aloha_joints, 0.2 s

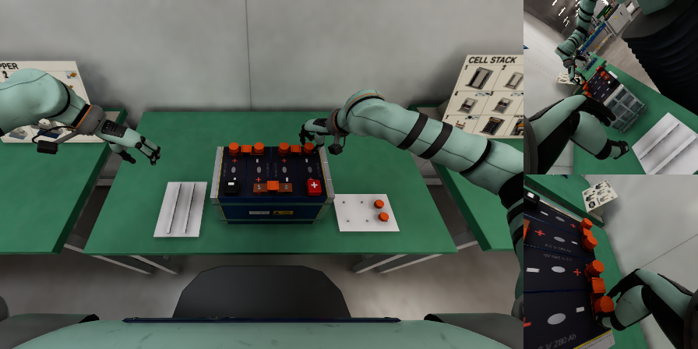R joints 51 54 -53 107 77 -66 36, 489 -135 234, 0 0 -100, 74 67 0, 14, tips 13 20 105, 13 58 106, 6 36 63. L joints 55 85 -61 104 145 -71 -51, 404 294 282, 0 0 -100, -1 100 0, 38, tips 13 -14 104, 18 -65 105, 3 -65 105. Torso joints 328. Base. Head 0 54. Camera 89 1 705, 54 0 -84, 0 -100 0
[0.956, 1.480, -1.071, 1.819, 2.529, -1.238, -0.886, 0.47, 0.013, -0.014, 0.104, 0.018, -0.065, 0.105, 0.003, -0.065, 0.105, 0.896, 0.945, -0.931, 1.863, 1.349, -1.145, 0.634, 0.18, 0.013, 0.020, 0.105, 0.013, 0.058, 0.106, 0.006, 0.036, 0.063, 0.328, 0.000, 0.000, 0.000, -0.001, 0.950]

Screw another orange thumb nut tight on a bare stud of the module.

[0.956, 1.479, -1.071, 1.818, 2.529, -1.239, -0.886, 0.47, 0.013, -0.014, 0.104, 0.018, -0.065, 0.105, 0.003, -0.064, 0.105, 0.894, 0.942, -0.933, 1.865, 1.336, -1.150, 0.655, 0.00, 0.014, 0.038, 0.099, 0.015, 0.041, 0.100, 0.006, 0.036, 0.061, 0.328, 0.000, 0.000, 0.000, -0.001, 0.950]
